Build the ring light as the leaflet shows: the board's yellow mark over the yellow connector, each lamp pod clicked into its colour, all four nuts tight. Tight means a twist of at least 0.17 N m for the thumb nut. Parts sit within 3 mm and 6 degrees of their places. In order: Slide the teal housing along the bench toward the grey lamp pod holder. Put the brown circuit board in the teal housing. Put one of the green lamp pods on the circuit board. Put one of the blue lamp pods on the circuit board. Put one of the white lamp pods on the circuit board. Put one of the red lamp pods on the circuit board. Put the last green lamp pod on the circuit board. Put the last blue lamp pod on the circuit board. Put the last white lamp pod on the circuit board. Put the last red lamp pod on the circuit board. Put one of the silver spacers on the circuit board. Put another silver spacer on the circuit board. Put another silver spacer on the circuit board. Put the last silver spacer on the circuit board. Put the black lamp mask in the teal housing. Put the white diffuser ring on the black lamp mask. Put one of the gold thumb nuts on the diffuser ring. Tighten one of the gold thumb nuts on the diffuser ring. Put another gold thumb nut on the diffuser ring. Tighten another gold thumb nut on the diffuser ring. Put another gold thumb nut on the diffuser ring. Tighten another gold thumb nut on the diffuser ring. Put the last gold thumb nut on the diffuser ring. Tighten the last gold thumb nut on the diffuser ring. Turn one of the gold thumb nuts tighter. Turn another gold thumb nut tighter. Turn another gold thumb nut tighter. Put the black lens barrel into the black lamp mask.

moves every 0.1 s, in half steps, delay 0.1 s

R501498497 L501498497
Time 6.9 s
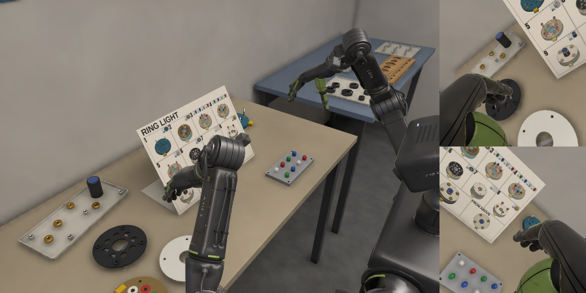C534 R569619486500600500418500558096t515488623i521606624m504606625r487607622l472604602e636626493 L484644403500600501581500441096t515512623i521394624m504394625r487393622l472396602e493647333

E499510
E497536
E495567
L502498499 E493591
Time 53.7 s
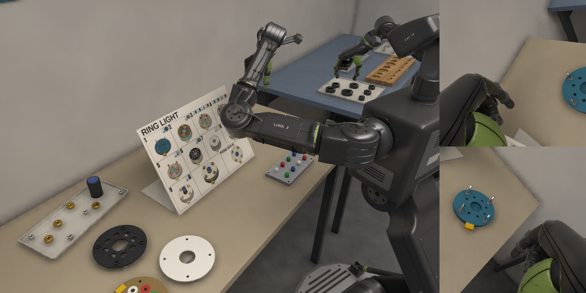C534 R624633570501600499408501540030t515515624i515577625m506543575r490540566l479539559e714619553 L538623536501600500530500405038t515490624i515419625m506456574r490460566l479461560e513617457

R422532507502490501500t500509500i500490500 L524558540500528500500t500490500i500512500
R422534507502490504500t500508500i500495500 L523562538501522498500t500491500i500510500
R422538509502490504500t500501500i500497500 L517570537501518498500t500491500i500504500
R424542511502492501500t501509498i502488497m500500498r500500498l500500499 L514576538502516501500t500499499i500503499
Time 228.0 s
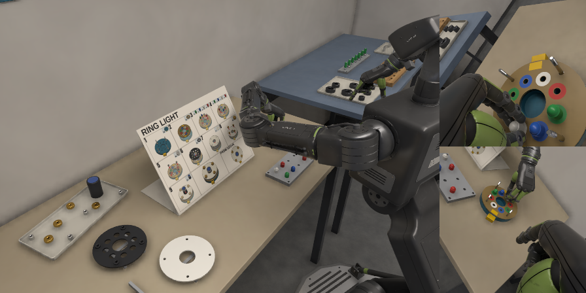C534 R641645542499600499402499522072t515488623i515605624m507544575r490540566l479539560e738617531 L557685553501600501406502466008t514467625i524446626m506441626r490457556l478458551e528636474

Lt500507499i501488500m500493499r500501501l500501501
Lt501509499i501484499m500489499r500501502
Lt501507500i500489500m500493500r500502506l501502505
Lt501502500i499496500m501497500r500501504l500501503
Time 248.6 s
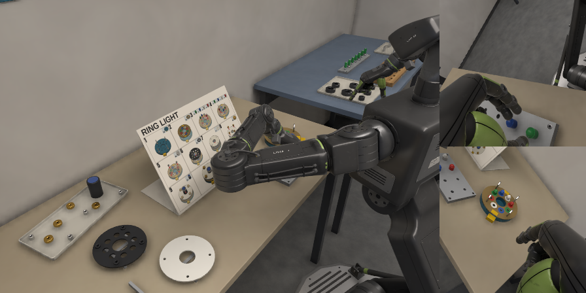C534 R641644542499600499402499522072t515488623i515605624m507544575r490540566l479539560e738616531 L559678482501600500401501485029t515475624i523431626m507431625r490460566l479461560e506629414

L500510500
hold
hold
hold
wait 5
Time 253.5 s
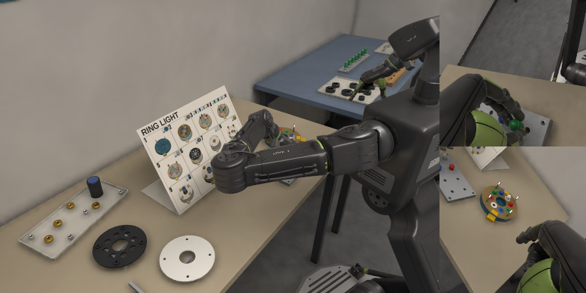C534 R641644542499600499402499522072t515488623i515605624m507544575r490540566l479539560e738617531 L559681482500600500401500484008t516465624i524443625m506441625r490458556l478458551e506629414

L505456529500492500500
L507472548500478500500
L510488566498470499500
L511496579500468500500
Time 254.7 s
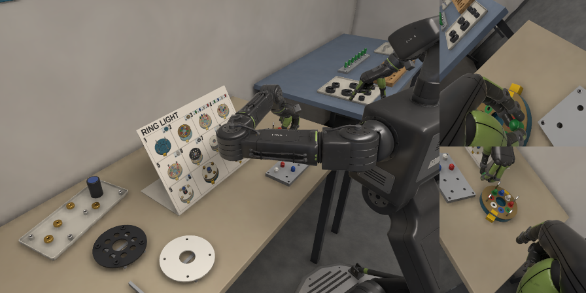C534 R641645542499600499402499522072t515488623i515605624m507544575r490540566l479539560e738617531 L566671526501600499427500432008t516465624i524443625m506441625r489458556l478458551e510627447

L514494582503466499500
L512496581502466501500e531486563
L510498573502468501500
L509500563502472501500
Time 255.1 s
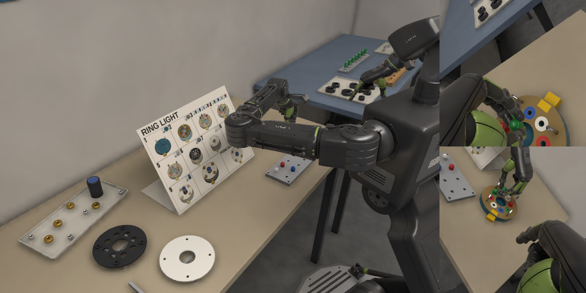C534 R641644542499600499402499522072t515488623i515605624m507544575r490540566l479539560e738617531 L570671545501600499446500416008t516465624i524443625m506441625r489458556l478458551e516625461

L507510545502480501500t499492498i499504499m500506497r500499500
L504520527502488501500
L501528510
L499532502
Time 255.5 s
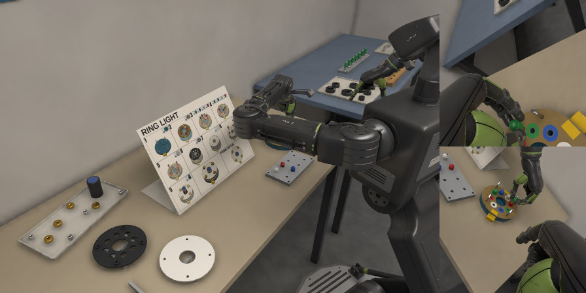C534 R641645542499600499402499522072t515488623i515605624m507544575r490540566l479539560e738616531 L572673556501600499460500408008t515466624i524444625m506442625r490457556l478458551e522625469

L500530500502500501500
L499524497
L499514497
hold
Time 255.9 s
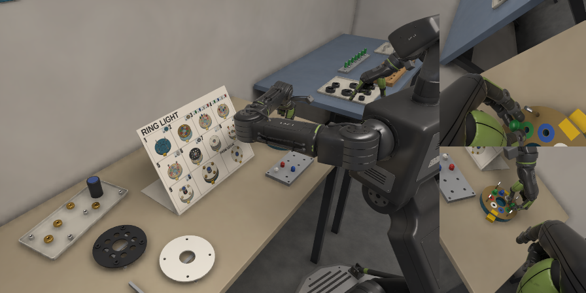C534 R641645542499600499402499522072t515488623i515605624m507544575r490540566l479539560e738616531 L572680557500600500461500408008t515466624i524444625m506442625r490457556l478458551e522629469

hold
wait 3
L499500497
L499502497
L500504500503500499500
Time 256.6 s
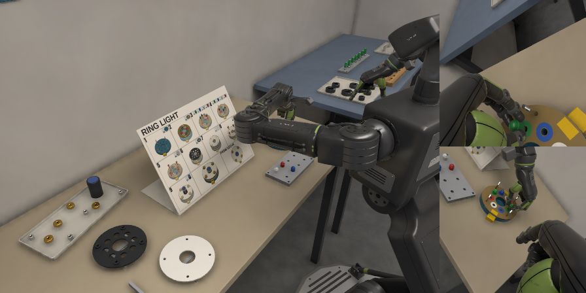C534 R641645542499600499402499522072t515488623i515605624m507544575r490540566l479539560e738616531 L572681557500600500461500408008t515466624i524444625m506442625r490457556l478458551e522630469

L500502500
hold
L499498497
hold
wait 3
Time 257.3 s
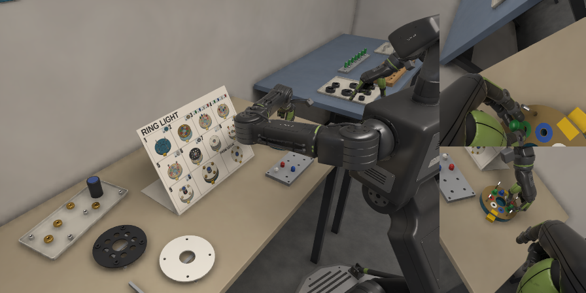C534 R641645542499600499402499522072t515488623i515605624m507544575r490540566l479539560e738616531 L572682557501600501461501408008t515466624i524444625m506442625r490457556l478458551e522630469

hold
L499500497
L499502497
L499504497
L499504497
L499504497t500490497i499503499m500505498
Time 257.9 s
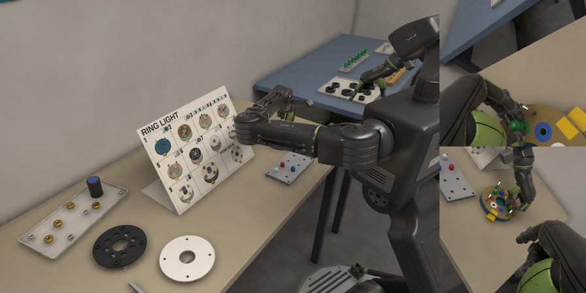C534 R641645542499600499402499522072t515488623i515605624m507544575r490540566l479539560e738616531 L572683557501600501461501408008t515466624i524444625m506442625r490457556l478458551e522631469

L499504497
L499504497
L499506497
L499506497
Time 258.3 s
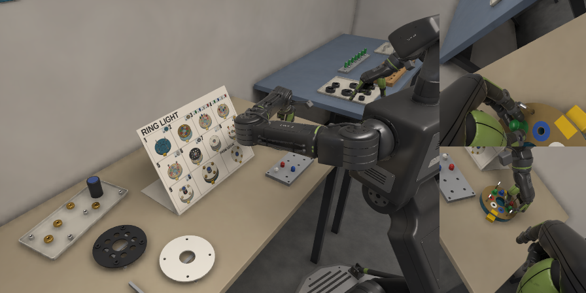C534 R641645542499600499402499522072t515488623i515605624m507544575r490540566l479539560e738616531 L572684557501600501461501408008t515465624i524444625m506442625r490457556l478458551e523631469

L499504497
hold
hold
hold
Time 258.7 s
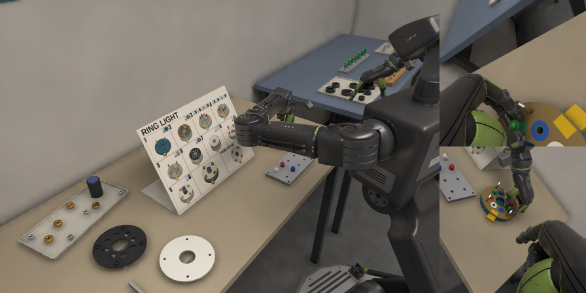C534 R641645542499600499402499522072t515488623i515605624m507544575r490540566l479539560e738616531 L572685557501600501461501408008t515465624i524444625m506442625r490457556l478458551e523632469

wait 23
L499502497
L499504497
L499506497
hold
hold
hold
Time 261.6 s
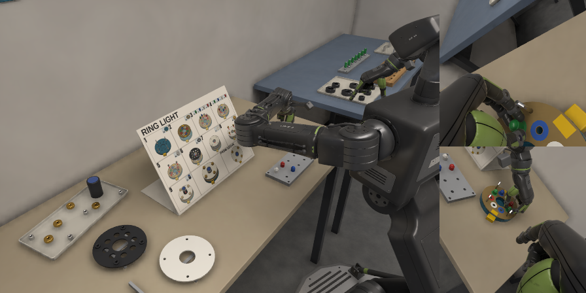C534 R641644542499600499402499522072t515488623i515605624m507544575r490540566l479539560e738616531 L572685557501600501461501408008t515465624i524444625m506442625r490457556l478458551e523632469

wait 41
L499498497
hold
hold
hold
